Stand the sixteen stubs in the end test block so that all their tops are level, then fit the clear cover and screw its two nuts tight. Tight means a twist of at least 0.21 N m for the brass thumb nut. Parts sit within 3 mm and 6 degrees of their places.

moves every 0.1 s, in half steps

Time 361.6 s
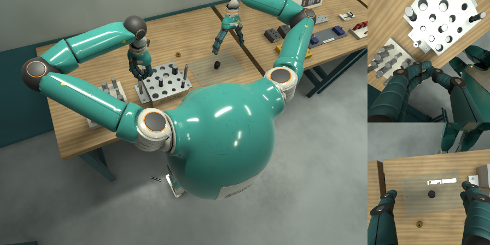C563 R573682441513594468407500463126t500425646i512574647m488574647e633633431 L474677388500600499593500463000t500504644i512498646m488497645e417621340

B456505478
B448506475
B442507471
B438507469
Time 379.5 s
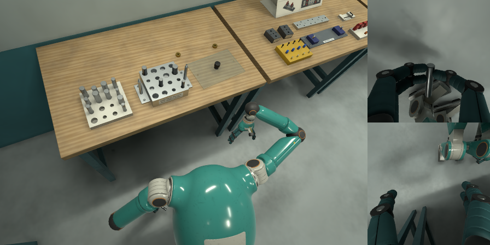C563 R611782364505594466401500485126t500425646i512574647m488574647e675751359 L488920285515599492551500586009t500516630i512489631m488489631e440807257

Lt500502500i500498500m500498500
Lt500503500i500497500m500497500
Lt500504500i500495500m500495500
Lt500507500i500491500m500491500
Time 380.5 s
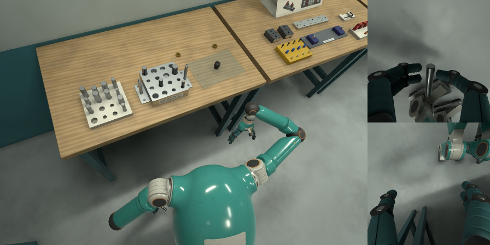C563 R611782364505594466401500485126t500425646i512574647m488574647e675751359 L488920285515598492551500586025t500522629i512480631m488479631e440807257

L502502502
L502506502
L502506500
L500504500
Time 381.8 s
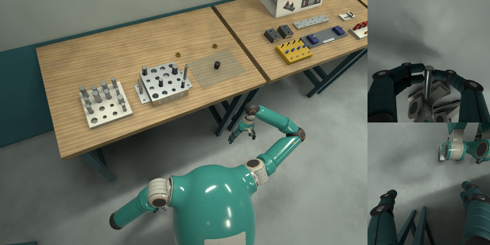C563 R611782364505594466401500485126t500425646i512574647m488574647e675751359 L488921285515598492551499586013t500516630i512486631m488485631e441808258

Lt500503500i500501500m500505500
Lt500499498i500502498m500502498
Lt500495496i500504497m500504497
Lt500491495i500507496m500505496
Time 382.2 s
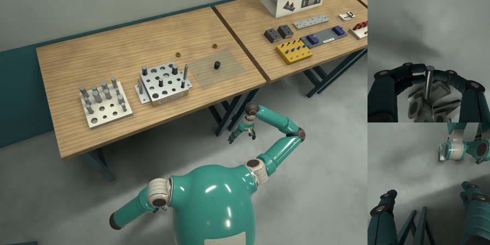C563 R611782364505594466401500485126t500425646i512574647m488574647e675751359 L488921285515598492551500586012t500516629i512487630m488487630e441808258

Li500506497
Lt500492496i500507497m500506497
hold
Lm500507497
L500496500
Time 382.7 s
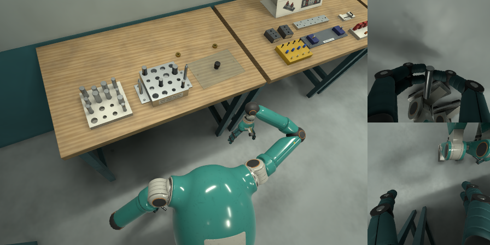C563 R611782364505594466401500485126t500425646i512574647m488574647e675751359 L488921285515598492551499586010t500515628i512488630m488487630e441808258

L500492500
L498488500
L498486500
L500484500e489492504
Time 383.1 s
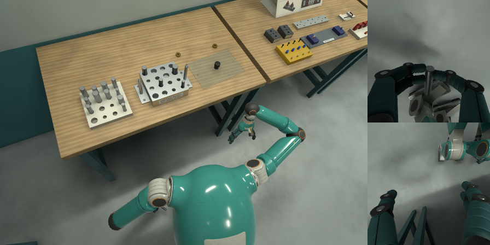C563 R611782364505594466401500485126t500425646i512574647m488574647e675751359 L488918285515599492551499586010t500515628i512488630m488488630e440807257

L502482498
L500482500
L500484500
L500488500
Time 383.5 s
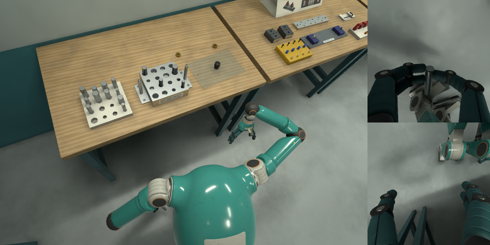C563 R611782364505594466401500485126t500425646i512574647m488574647e675751359 L488915285515599492551499586010t500515628i512488630m488488630e438805257

L500492500
L500494500
hold
hold
hold
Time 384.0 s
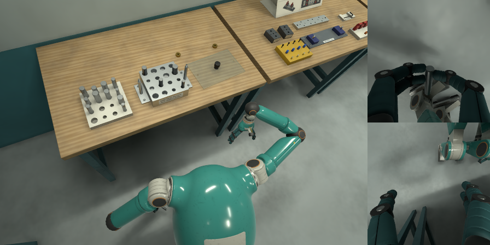C563 R611782364505594466401500485126t500425646i512574647m488574647e675751359 L488914285515599492551500586010t500515628i512488630m488488630e437804257

L485492503
L471484505498502500500
L462478506498510500500
L460476507500520500500
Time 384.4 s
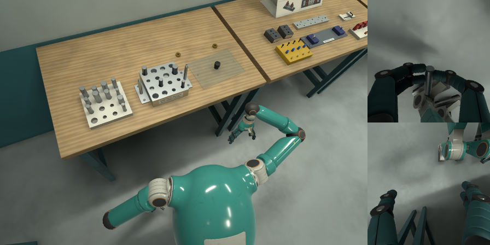C563 R611782364505594466401500485126t500425646i512574647m488574647e675751359 L483911286515598490554500584010t500515628i512488630m488488630e433801259

L456474506500532500500
L450472507500544500500
L446470507500550500500
L444470506502550502500
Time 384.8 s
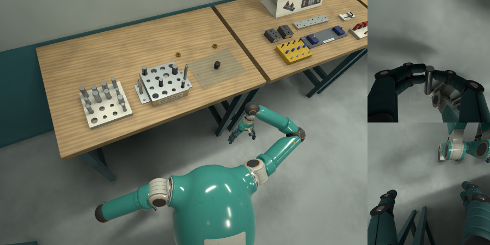C563 R611782364505594466401500485126t500425646i512574647m488574647e675751359 L472905288511599487577500564010t500515628i512488630m488488630e425792267

L446468507511546506500
L450470505521538510500
L465476504521526510500e497468459
L482484507519516507500e521492416
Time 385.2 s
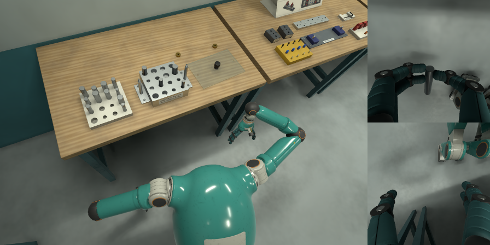C563 R611782364505594466401500485126t500425646i512574647m488574647e675751359 L462899290502600497592499539010t500515628i512488630m488488630e421783266

L485486505517512505500e551506373
L479486502517510507500e576512357
L472482499519510509500e598512359
L463474502528516511500e616502362
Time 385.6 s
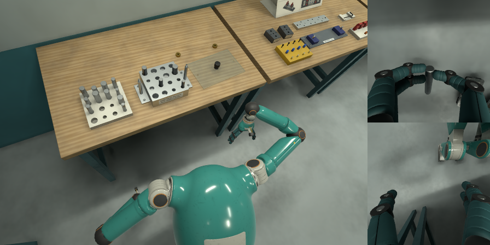C563 R611782364505594466401500485126t500425646i512574647m488574647e675751359 L458896291498599510595499531010t500515628i512488630m488488630e435785238

L455464502538522513500e603482388
L450458505543524512500e566462424
L452454508545524510500e537452450
L458454509549518509500e524458466
